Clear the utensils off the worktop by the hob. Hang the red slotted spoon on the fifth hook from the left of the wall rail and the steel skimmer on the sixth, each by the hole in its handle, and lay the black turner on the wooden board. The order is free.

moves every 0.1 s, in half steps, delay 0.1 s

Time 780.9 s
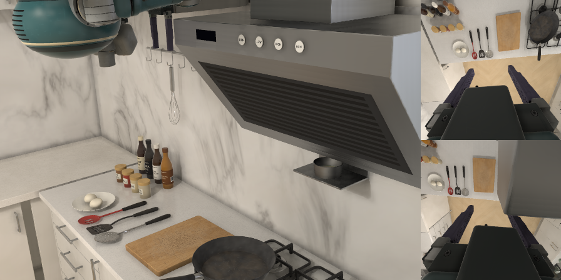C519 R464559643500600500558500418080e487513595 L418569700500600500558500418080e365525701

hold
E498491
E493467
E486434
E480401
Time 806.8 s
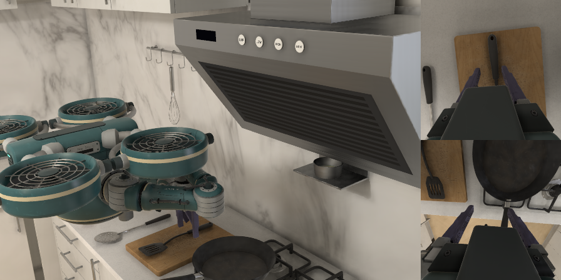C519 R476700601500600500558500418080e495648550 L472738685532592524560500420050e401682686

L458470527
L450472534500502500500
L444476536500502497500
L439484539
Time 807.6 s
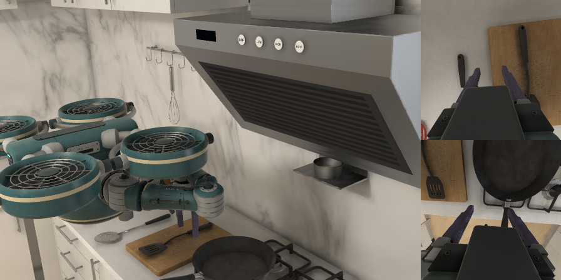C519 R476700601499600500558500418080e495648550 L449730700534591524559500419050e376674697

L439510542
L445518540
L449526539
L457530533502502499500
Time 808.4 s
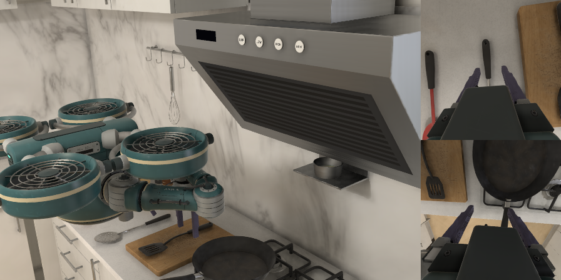C519 R476700601500600500558500418080e495648550 L429739715535590525558500419050e357662697

L489528509
L494518505502500499500
hold
hold
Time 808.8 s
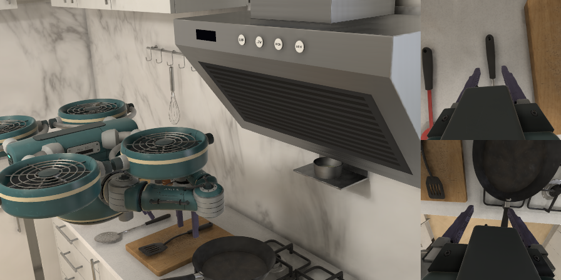C519 R476700601500600500558500418080e495648550 L427744717536590526558500419050e357664696

hold
L500504500500500500503
L501510502500500500496
L501516502
L501518502500500500491
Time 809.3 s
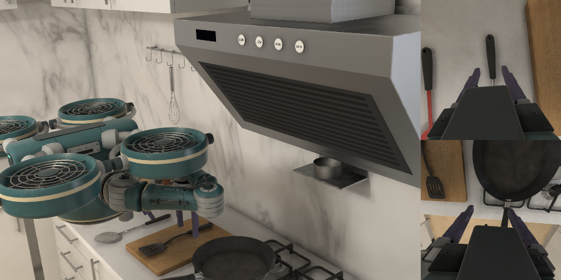C519 R476700601500600500558500418080e495648550 L427745717536590526558500419053e357664696

L501518502
L501518502500500500492
L502518503
L502518503
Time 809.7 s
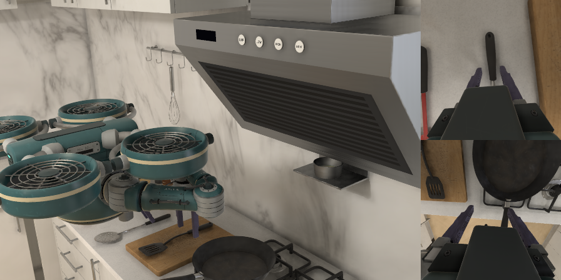C519 R476700601500600500558500418080e495648550 L428749717536590526558500419042e359667696

L501514502
L500510500
L500506500
L500502500500500500503
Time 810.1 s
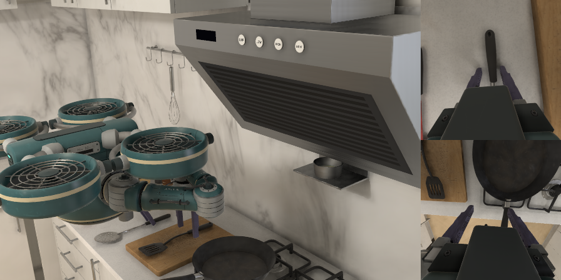C519 R476700601500600500558500418080e495648550 L428752718536590526558500419042e360669696

hold
hold
L500502500500500500497
hold
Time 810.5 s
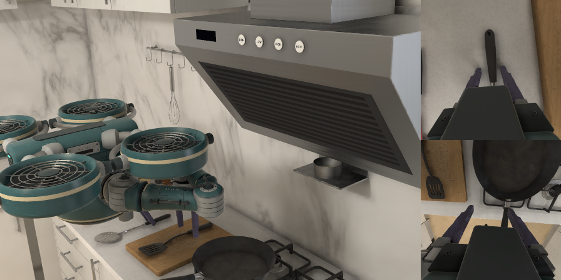C519 R476700601500600500558500418080e495648550 L428752718536590526558500419045e360669696

hold
L500504500500500500487
L503504498
L502504496500500500467
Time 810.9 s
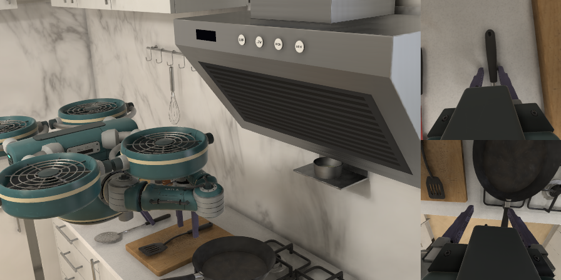C519 R476700601500600500558500418080e495648550 L428752718536590526558500419032e360669695

hold
hold
hold
hold
